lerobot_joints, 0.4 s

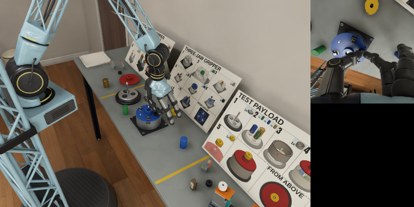R joints 17 29 -34 124 28 35 17, 426 -373 103, 0 0 -100, 3 -100 0, 3, tips 0 -13 174, 30 104 172, 0 13 176, -30 105 171. Torso joints 537. Camera -240 -891 784, 62 49 -61, 63 -78 0
{"j1.pos": 17.1, "j2.pos": 28.6, "j3.pos": -33.8, "j4.pos": 124.3, "j5.pos": 28.3, "j6.pos": 34.6, "j7.pos": 17.1, "grip.pos": 2, "thumb_x.pos": 0.0, "thumb_y.pos": -13.3, "thumb_z.pos": 173.7, "index_x.pos": 30.3, "index_y.pos": 104.1, "index_z.pos": 171.9, "middle_x.pos": 0.0, "middle_y.pos": 13.0, "middle_z.pos": 176.4, "ring_x.pos": -30.3, "ring_y.pos": 104.7, "ring_z.pos": 171.5, "t1.pos": 536.6}

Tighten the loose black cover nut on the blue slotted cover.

{"j1.pos": 7.4, "j2.pos": 32.8, "j3.pos": -45.6, "j4.pos": 124.8, "j5.pos": 38.6, "j6.pos": 37.5, "j7.pos": 56.7, "grip.pos": 0, "thumb_x.pos": 0.0, "thumb_y.pos": -6.7, "thumb_z.pos": 171.0, "index_x.pos": 30.3, "index_y.pos": 99.4, "index_z.pos": 174.2, "middle_x.pos": 0.0, "middle_y.pos": -2.2, "middle_z.pos": 169.3, "ring_x.pos": -30.3, "ring_y.pos": 97.9, "ring_z.pos": 174.8, "t1.pos": 536.2}
